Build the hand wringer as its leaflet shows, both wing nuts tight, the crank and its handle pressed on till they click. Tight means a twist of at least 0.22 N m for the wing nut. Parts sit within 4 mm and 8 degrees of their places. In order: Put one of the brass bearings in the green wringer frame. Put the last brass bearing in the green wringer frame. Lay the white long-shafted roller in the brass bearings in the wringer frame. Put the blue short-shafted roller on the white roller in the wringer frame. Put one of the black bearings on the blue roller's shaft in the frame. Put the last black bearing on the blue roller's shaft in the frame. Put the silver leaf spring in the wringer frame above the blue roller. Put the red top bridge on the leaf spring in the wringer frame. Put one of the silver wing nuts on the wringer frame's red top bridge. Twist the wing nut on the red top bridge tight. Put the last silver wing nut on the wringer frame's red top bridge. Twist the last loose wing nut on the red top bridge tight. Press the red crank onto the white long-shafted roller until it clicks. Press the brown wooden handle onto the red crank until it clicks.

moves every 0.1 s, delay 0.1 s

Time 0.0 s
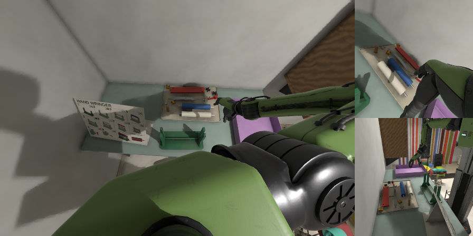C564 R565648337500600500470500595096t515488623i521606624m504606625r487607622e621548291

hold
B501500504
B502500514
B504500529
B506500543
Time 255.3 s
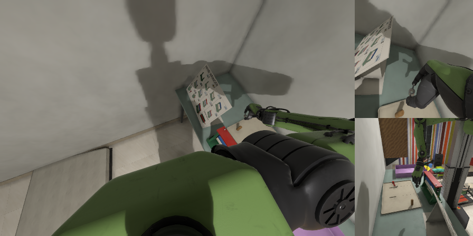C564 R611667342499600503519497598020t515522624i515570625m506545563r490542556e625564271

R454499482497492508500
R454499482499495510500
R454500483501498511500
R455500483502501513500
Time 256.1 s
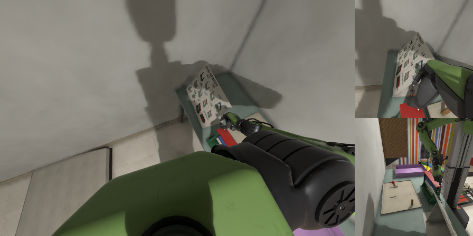C564 R570666327467594504513500599020t515522624i515570625m506545563r490542556e622576256

R482500494501504507500
hold
R500500500
hold
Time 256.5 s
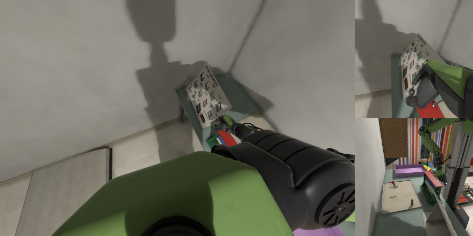C564 R563666325459591507518501598020t515522624i515570625m506545563r490542556e619584248

hold
hold
hold
hold
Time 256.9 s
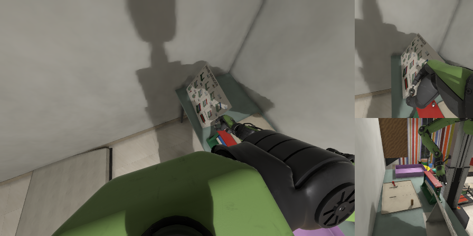C564 R563666324459591507518501598020t515522624i515570625m506545563r490542556e619584248

hold
B502500495
B507500481
B514500463
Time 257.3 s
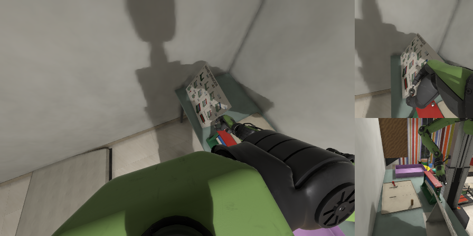C564 R563666325459591507518501598020t515522624i515570625m506545563r490542556e619583249

R500501500 B519499450
B520499446
B518499452
B513500466
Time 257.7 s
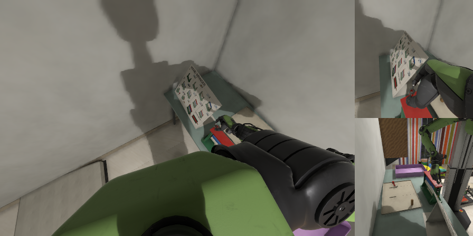C564 R564666324459591506518501598020t515522624i515570625m506545563r490542556e619583249

R500499499 B506500484
hold
hold
hold
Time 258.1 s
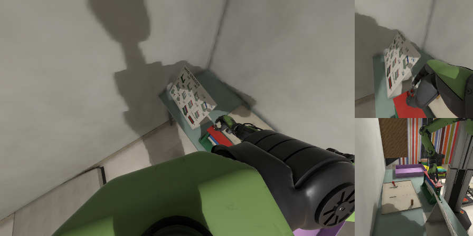C564 R563666324459591507518501598020t515522624i515570625m506545563r490542556e619584248

hold
hold
hold
hold
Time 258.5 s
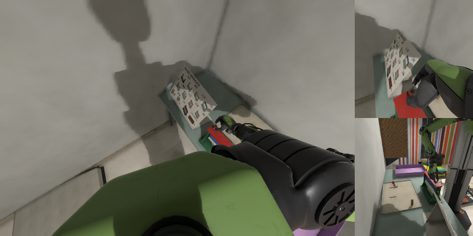C564 R563666324459591506518501598020t515522624i515570625m506545563r490542556e619584248

hold
R500501500501498499500
R501503500502496498500
R501505500502498498500
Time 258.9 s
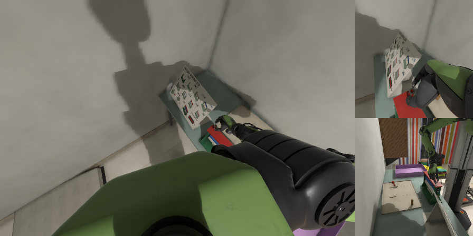C564 R564666324460591507516500599020t515522624i515570625m506545563r490542556e619584248

R500505499501502499500
R499504499500503500500
R499504500500503500500
R500503500500502500500
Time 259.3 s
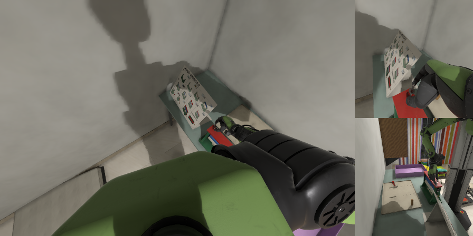C564 R564669324461592508517498598020t515522624i515570625m506545563r490542556e617587246

R500502500500501500500
R500502500500501500500
R500502500
R500501500500501500500
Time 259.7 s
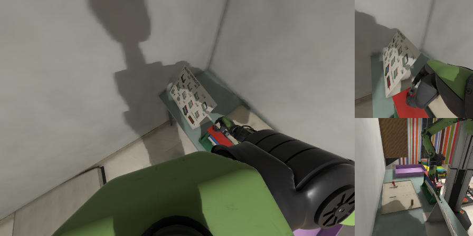C564 R564670324461592509519499598020t515522624i515570625m506545563r490542556e615589244

R500501500
R500502500500501500500
R500502500
R499501500500501500500
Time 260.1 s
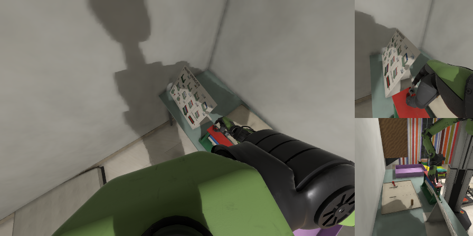C564 R564671324461592510521499598020t515522624i515570625m506545563r490542556e615590243

R500501500
R500502500
hold
hold
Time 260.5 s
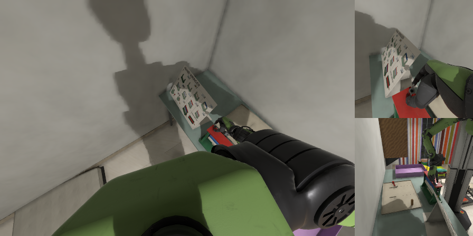C564 R564671324461592510521498598020t515522624i515570625m506545563r490542556e614591243

R500500500
hold
hold
Rt503518496i502483496r500501500
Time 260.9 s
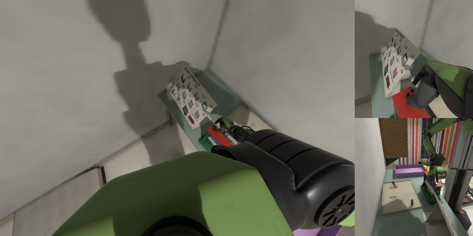C564 R564671324461592510521499598020t515522624i515570625m506545563r490542556e614590243

R500500500
hold
hold
hold
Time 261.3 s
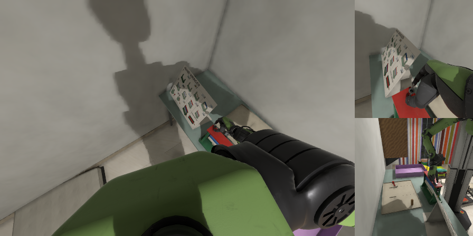C564 R564671324461592510521499598020t516522625i515570626m506545563r490543556e614590243

hold
Rt501509498i501491498
R499502500t500499500i500499500
Rt500498500i500501500
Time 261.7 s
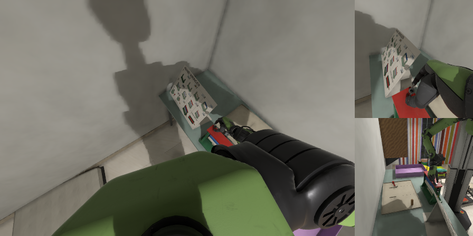C564 R564671324461592510521499598021t516522624i515570626m506545563r490543556e614590243

Rt500498500i500503500
Rt500497500i500504500
Rt500493500i500508500m500499503r500499502
Rt500486500i500515500m500500506r500498506
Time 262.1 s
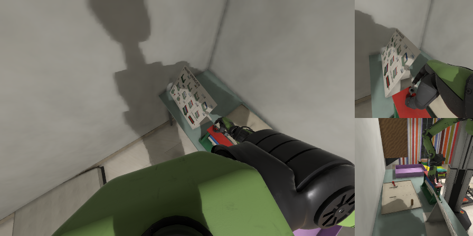C564 R564671324461592510521498598026t516519625i515574626m506544563r490543556e614591242

Rt499482500i500519500m500500506r500497507
Rm500500506r500498506
Ri500506499m500499505r500500504
Rm500500504
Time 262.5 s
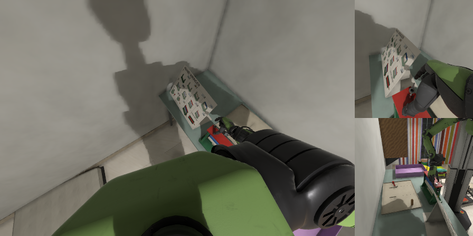C564 R564671324461592510521498598053t515500625i515594626m506544571r490540564e614591242

Rr500500502
R496500499500500498500
R490499499501498493500m500500501
R485498497500497490500
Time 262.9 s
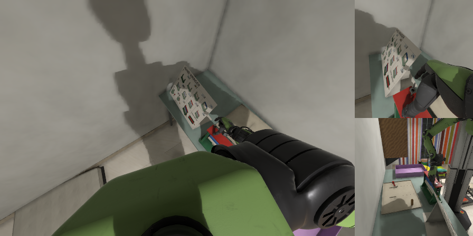C564 R563671324464593510521498598055t515499625i515594625m506544574r490540566e613592242

R485497495499497489500
R487498492498496489500
R490498490496496489500
R495499489495496489500
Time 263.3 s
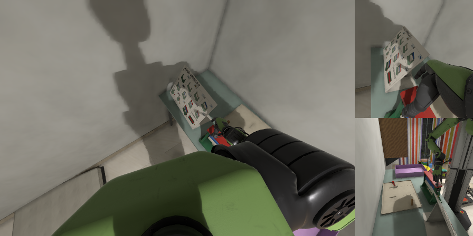C564 R557671321479598507515496599055t515499625i515594625m506544574r490540566e606600237

R499500491495496489500
R502500492495496490500
R504501493495495491500
R504501495497496493500
